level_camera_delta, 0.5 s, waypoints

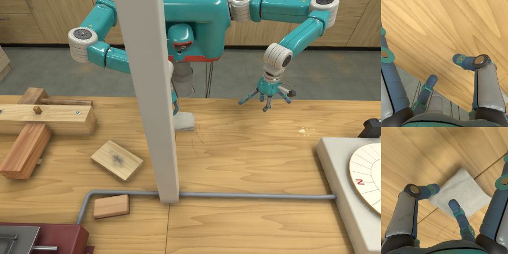R -101 739 714, -1 100 0, 100 1 -4, 25, tips 0 -19 123, 96 0 108, 0 19 123, -94 0 111. L 283 663 690, 0 100 0, 0 0 -100, 39, tips 0 26 123, 96 0 108, 0 -26 123, -92 0 112. Camera 1642, 0 76 65, 100 0 0

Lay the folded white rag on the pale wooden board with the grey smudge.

R507538497500500500505t500498500i500500500m500503500r498500498 L500500500500500500499t500500500i500500500m500499500r496500497
